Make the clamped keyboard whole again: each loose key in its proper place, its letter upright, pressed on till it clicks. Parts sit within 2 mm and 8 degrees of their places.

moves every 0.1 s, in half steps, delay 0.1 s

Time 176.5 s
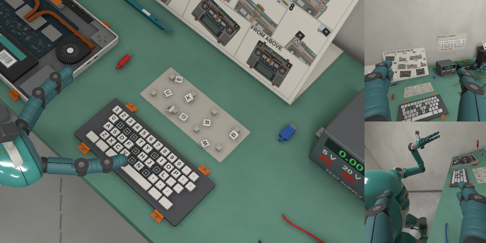C561 R572720300404510525527531591126t500425646i512574647m488574647e631737215 L481688356582508556555511417126t500575645i512426647m488426647e395747330

hold
B501502498
B502505492
B505511485
B508516477
B510521470
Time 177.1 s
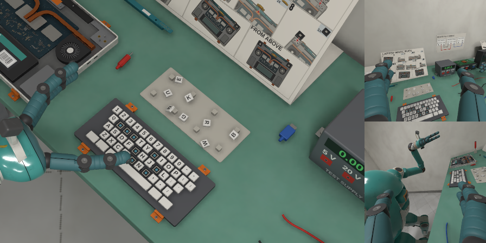C561 R571720300405510528530531590126t500425646i512574647m488574647e628737213 L482688358584508554553511416126t500575645i512426647m488426647e395747333

B512526463
B514529459
B516532455
B517534452
B518535449
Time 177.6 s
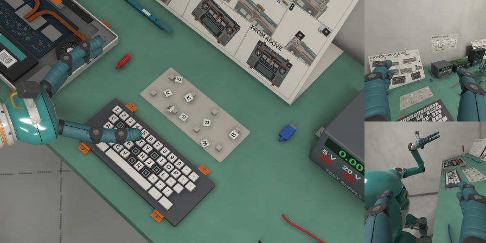C561 R568720298410510542543531585126t500425646i512574647m488574647e613737204 L489688369591508540540511409126t500575645i512426647m488426647e399747356

B518535449
B518535450
B517533452
B516531455
B514528460
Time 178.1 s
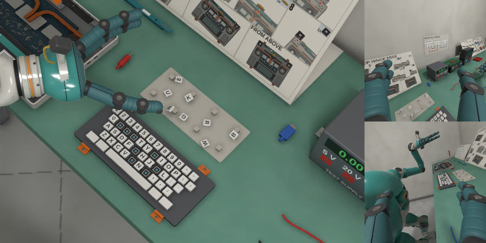C561 R564720297419510558558531575126t500425646i512574647m488574647e590737196 L499688381597508523522511403126t500575645i512426647m488426647e409747386

B512525465
B510520471
B507516478
B504510485
B502505492
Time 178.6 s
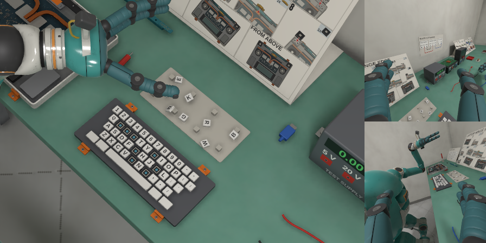C561 R561720296426510567566531568126t500425646i512574647m488574647e574737193 L507688388599508511511511401126t500575645i512426647m488426647e418747404

hold
hold
hold
hold
hold
hold
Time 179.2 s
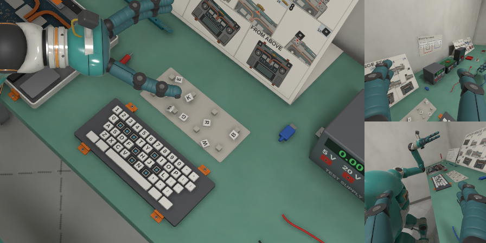C561 R561720296427510568567531568126t500425646i512574647m488574647e573737192 L507688387599508511510511401126t500575645i512426647m488426647e419747405

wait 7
L503522503492492510500t500494500i500506500m500506500
L504546506484484522500t500488500i500512500m500512500
L504560506482480528500t500489500i500512500m500512500
L506566508479478531500t500491500i500511500m500511500
L509576510475474536500t500493500i500511500m500511500
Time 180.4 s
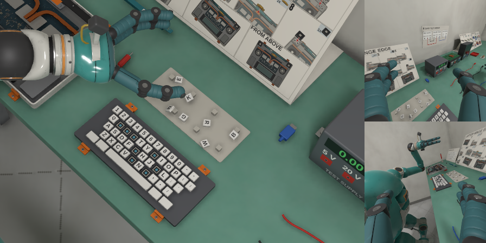C561 R561720296427510568567531568126t500425646i512574647m488574647e573737192 L508696389596522519518504402110t500564646i512437647m488437647e417743406

L509588511472472539500t500494500i500511500m500511500e518466508
L509596511470470543500t500494500i500511500m500511500e533474507
L511600512470470545500t500493500i500511497m500511497e527466507
L513596513470470543500t500493499i500511492m500511492e514448507
L509592511473470541500t500492499i500513486m500513486e519454507
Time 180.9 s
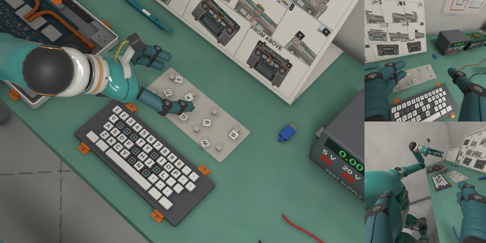C561 R561720296427510568567531568126t500425646i512574647m488574647e573737192 L510722392573560531545491411083t500554646i512454646m488454646e422735408

L508584509474472538500t500491497i500512487m500512487e526466505
L508574507476476532500t500491494i500511492m500511492e525470502
L508564509479480529500t500491491i500510497m500510497e523474501
L506552506483484526500t500487487i500510499m500510499e523480501
L503530503488490515500t500489490e517490500
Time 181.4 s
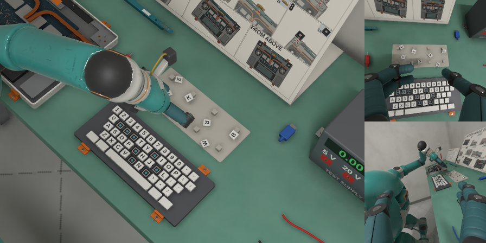C561 R561720296427510568567531568126t500425646i512574647m488574647e573737192 L511744395541587528568491428049t500540640i512473631m488473631e427725410

Lt500492494i500505500m500505500
L500500500t500495498i500505500m500505500
Lt500495500
Lt500494500
L500500500t500493500
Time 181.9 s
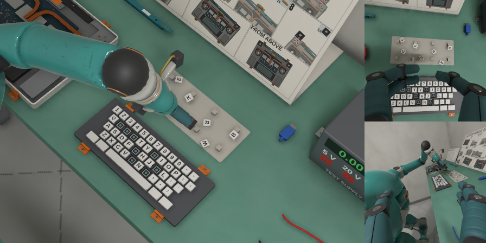C561 R561720296427510568567531568126t500425646i512574647m488574647e573737192 L511748395534591525572493431027t500526629i512482631m488482631e429724410

hold
Lt500495500
L504506508498502506500t500499499i500502499m500502499
L508516520494504513500i500501500m500501500e511496499
L514528534487506519500t500499500i500499500m500499500e515486499
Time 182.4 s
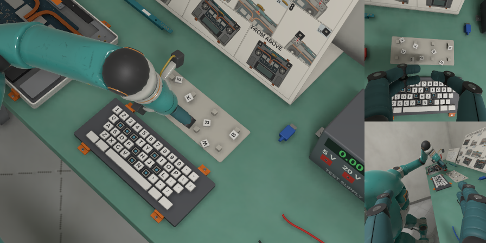C561 R561720296427510568567531568126t500425646i512574647m488574647e573737192 L512749396532591525572493431018t500519629i512484631m488484631e430724410

L518538546483508526500i500499500m500499500e526492498
L522544554482510528500e539504497
L523548557480510527500e546508495
L520544551481510525500e549494494
L515534541484508522500e545488492
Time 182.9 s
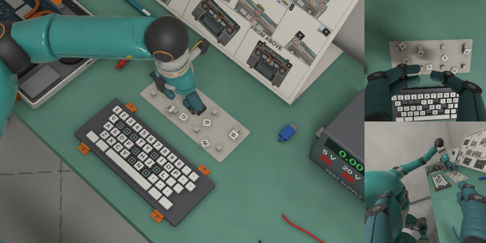C561 R561720296427510568567531568126t500425646i512574647m488574647e573737192 L516759408512599508567498426017t500518629i512484630m488484630e438723409

L510520527491506514500e532492494
hold
L499502502499500502500
hold
hold
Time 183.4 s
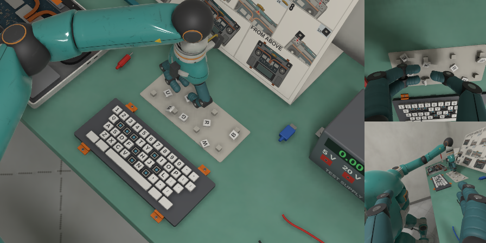C561 R561720296427510568567531568126t500425646i512574647m488574647e573737192 L518764414500600499564499423017t500518629i512484630m488484630e445722408

L502512501502504501500
L504524501502508501500
L502526501
L500520500500502500500
L500514500
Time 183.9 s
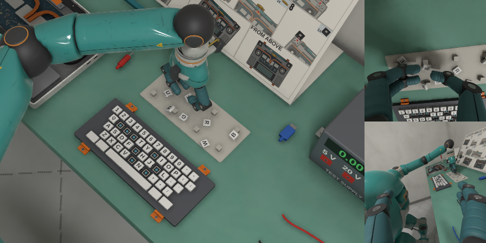C561 R561720296427510568567531568126t500425646i512574647m488574647e573737192 L518768414499600500561500421017t500518629i512484630m488484630e445723408

L500508500
L500504500
hold
Lt500496500i500504500m500504500
Lt500495500i500505500m500505500
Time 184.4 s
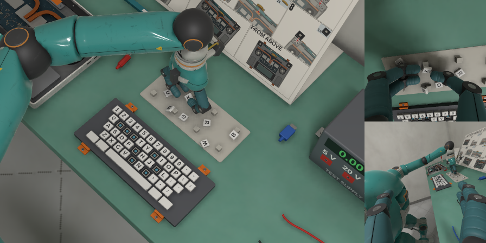C561 R561720296427510568567531568126t500425646i512574647m488574647e573737192 L518770414500600500561500421017t500518629i512484630m488484630e445724408

hold
Lt500496500i500504500m500504500
Lt500499498i500501499m500501499
Lt500496496i500504497m500502498
Lt500494495i500506496m500503497
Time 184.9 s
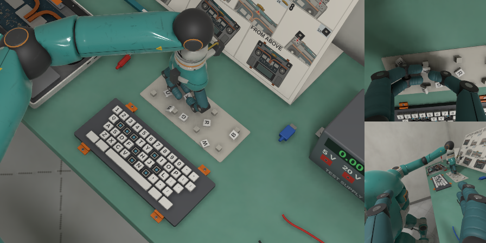C561 R561720296427510568567531568126t500425646i512574647m488574647e573737192 L518770414500600500561500421008t500514629i512487631m488489630e445724408

L500496500
L500490500t500494497i500508497m500504499
L500484500
L500480500t500494497i500509496
L500480500t500494497
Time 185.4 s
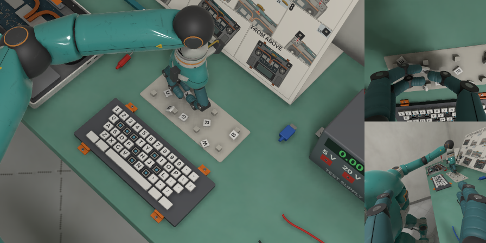C561 R561720296427510568567531568126t500425646i512574647m488574647e573737192 L518768414500600500561500421005t500513629i512486631m488494628e445724408

L500484500
L500492500t500494497
Lt500495498m500500501
Li500509496
hold
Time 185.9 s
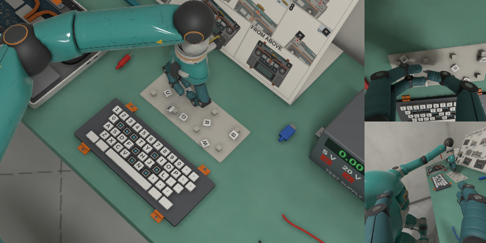C561 R561720296427510568567531568126t500425646i512574647m488574647e573737192 L518765414500600500561500421005t500513629i512486631m488494628e446722407

Lt500496498i500507497m500499501
L499504496499490502500
L498510489499482502500t500497498i500506497m500498501
L496512486500478500500
L498512489500478500500
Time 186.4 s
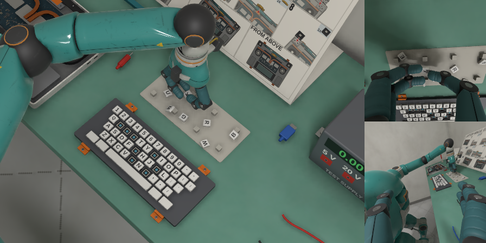C561 R561720296427510568567531568126t500425646i512574647m488574647e573737192 L518766412499600500568501426006t500513630i512487631m488493629e446722407

L498512493500486500500
L499514496
L500512500
L500510500
L500508500
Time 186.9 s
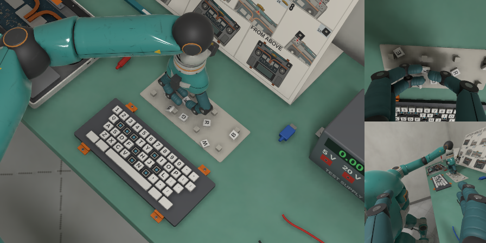C561 R561720296427510568567531568126t500425646i512574647m488574647e573737192 L518769411499600500574501432006t500513630i512487631m488492629e445724408

Lt500498499i500504498
Lt500499499i500502499
L500502500t500501500i500499500m500499500
Lt500502500i500498500m500498500
Lt500504500i500496500m500496500
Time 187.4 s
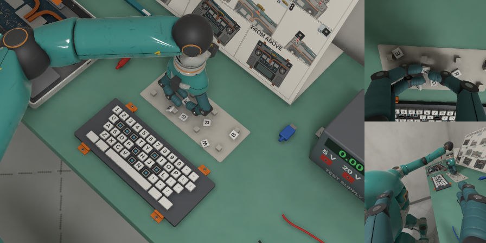C561 R561720296427510568567531568126t500425646i512574647m488574647e573737192 L518770411499600500574500432007t500514630i512487631m488492629e445725408

Lt500504500i500496500m500493500
Li500498500m500494501
hold
Lm500498501
hold
hold
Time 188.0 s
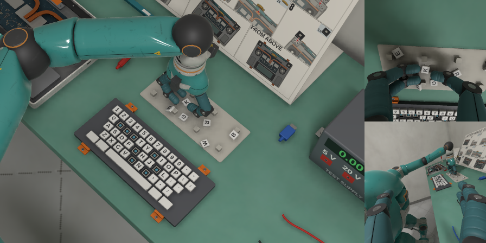C561 R561720296427510568567531568126t500425646i512574647m488574647e573737192 L518770411499600500574500432017t500518630i512483631m488484630e445725408

L499502502500508500500m500499500
L497504501500516500500
L497506501500512500500
hold
L499502502500502500500
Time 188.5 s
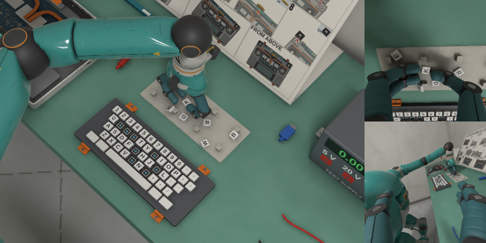C561 R561720296427510568567531568126t500425646i512574647m488574647e573737192 L517771411499600500568500427018t500518630i512483631m488484630e444725408

Lt500495499i500505499m500504500
L500500500i500506499m500505500
Lt500495500m500505500
Lt500497500i500503500m500504500
Lt500500499i500501499m500500499
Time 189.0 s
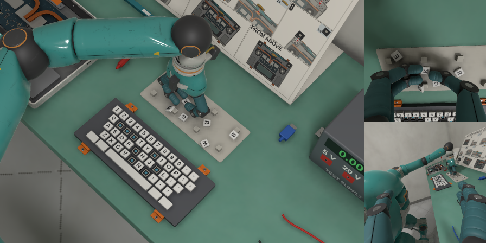C561 R561720296427510568567531568126t500425646i512574647m488574647e573737192 L517771411499600500568500426009t500514630i512487631m488488631e444725408

Lt500498497i500504497m500502498
Lt500495495i500506496m500504497
Lt500494496i500506497
Lt500493497i500507497m500504499
L500496500i500508497
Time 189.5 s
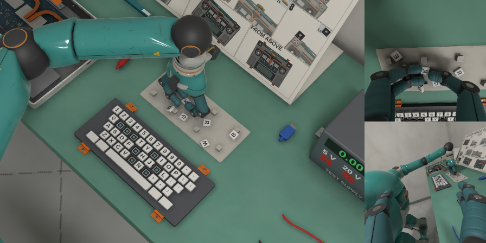C561 R561720296427510568567531568126t500425646i512574647m488574647e573737192 L517771411499600500568500426006t500513628i512487631m488492628e444725408

L500490500i500509496
L500484500i500510495m500501500
L500480500
L500480500t500495498i500509496
L500484500t500496498m500500501
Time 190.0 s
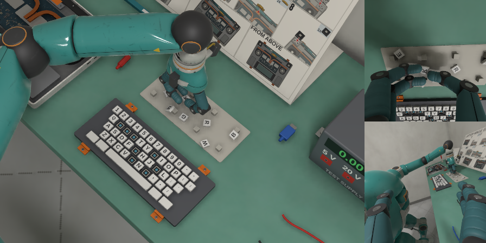C561 R561720296427510568567531568126t500425646i512574647m488574647e573737192 L517768411499600500568500426005t500512629i512486632m488494628e445724408

Lm500499501
Lt500496498i500508496
L500500500t500497499m500499501
Li500507496m500498501
L499498497500502500500t500498499
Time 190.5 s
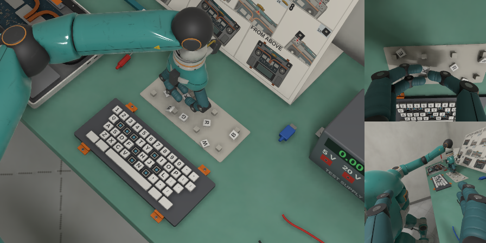C561 R561720296427510568567531568126t500425646i512574647m488574647e573737192 L517766411499600500568500426005t500513630i512487632m488494629e445723408

L494496485500518500500i500506497
L489494471500538500500e484480503
L483494458500550500500e480478504
L478492446498558499500
L474496434498566499500
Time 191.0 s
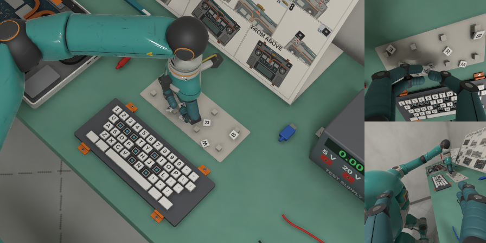C561 R561720296427510568567531568126t500425646i512574647m488574647e573737192 L514765404499600500543500410006t500514630i512488631m488492629e442720408

L472498427500572500500
L469500424500574500500
L471500424498574499500
L475502432498568499500
L478506442499560502500
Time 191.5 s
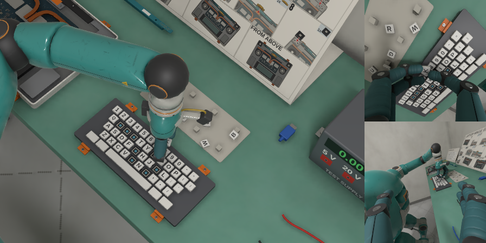C561 R561720296427510568567531568126t500425646i512574647m488574647e572737192 L507764384500600500477500403006t500514630i512488631m488492629e438721409

L482510454499554502500
L487510464500544500500
L492506480498526499500
hold
hold
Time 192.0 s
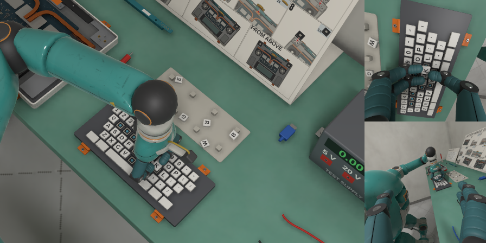C561 R561720296427510568567531568126t500425646i512574647m488574647e572737192 L503766375500600500442500419006t500514630i512488631m488492629e438722409

hold
L500504500
L501508498501500503500
L501510498
L502508501
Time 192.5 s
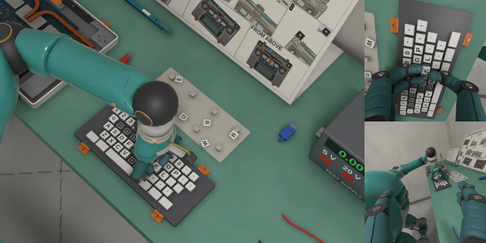C561 R561720296427510568567531568126t500425646i512574647m488574647e572737192 L503767374499600500442499419006t500514630i512488631m488492629e438723409

L500506500
L500504500i500504498
Lt500499499i500501499
L500502500t500501500i500499500m500499500
Lt500503500i500498500m500498500
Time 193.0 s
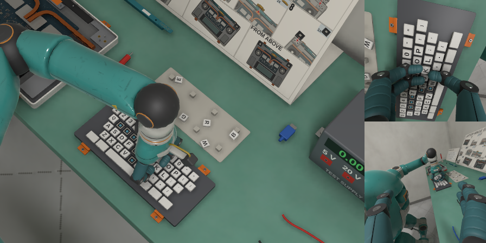C561 R561720296427510568567531568126t500425646i512574647m488574647e572737192 L503769374499600500442499418007t500514630i512487631m488492629e439724409

Lt500504500i500496500m500496500
Lt500505500i500495500m500495500
Lt500503500i500495500
Li500496501
Li500497501
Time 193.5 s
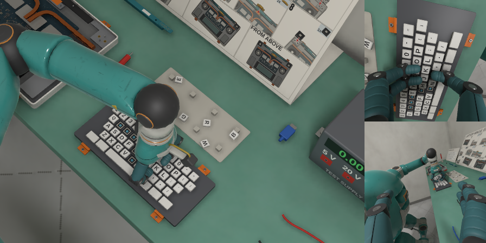C561 R561720296427510568567531568126t500425646i512574647m488574647e572737192 L503769374499600500442499418017t500519630i512483630m488487629e439724409

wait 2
L503496503503500497500i500498501
L508490507508500494500
L516490510511500491500i500501500m500498500
L519496513511500491500t500499500i500502500m500498501
L514502509508500494500i500503499m500498501
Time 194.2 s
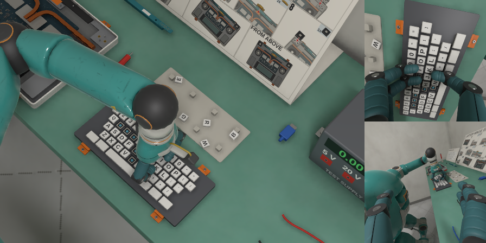C561 R561720296427510568567531568126t500425646i512574647m488574647e572737192 L505767376503600505442506419019t500519630i512481631m488486629e439723409

L505506504
L500508500t500499499
L500508500m500499500
L500510500
L500510500
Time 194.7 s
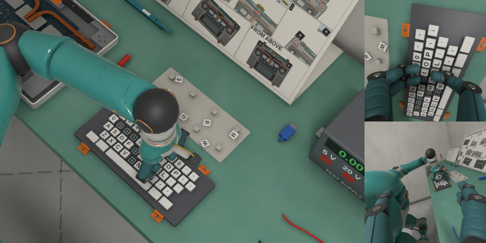C561 R561720296427510568567531568126t500425646i512574647m488574647e572737192 L507768377505600509442510419017t500518629i512483630m488484630e440723409

hold
L501508503t500501502
Lt500501503
hold
L501506503
L501498503t500502503
L503488503500502500500t500502504e502488501
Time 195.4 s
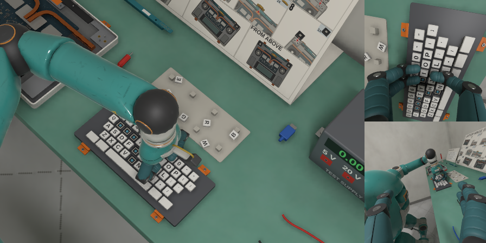C561 R561720296427510568567531568126t500425646i512574647m488574647e572737192 L507769377505600508442510419016t500517628i512483630m488484630e440723409

L514484509499510502500e509484499
L528484518499518504500t500499500
L545488528496528505500t500499498
L557496537494534506500
L562502540494534506500
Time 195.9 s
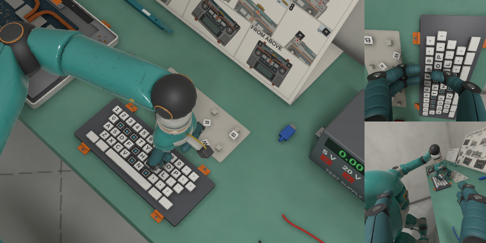C561 R561720296427510568567531568126t500425646i512574647m488574647e572737192 L514765382503600505430506429017t500518630i512483630m488484630e444721408

L560506540496534505500
L550510532497530503500
L536512523497524503500
L519508513497514501500
hold
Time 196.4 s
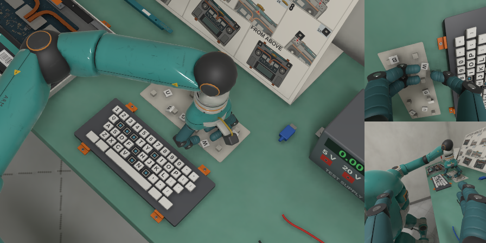C561 R561720296427510568567531568126t500425646i512574647m488574647e573737192 L527767390498600500413499450017t500518630i512483630m488484630e455722404

hold
hold
L498504499501500498500
L499508497501502498500
L498514499
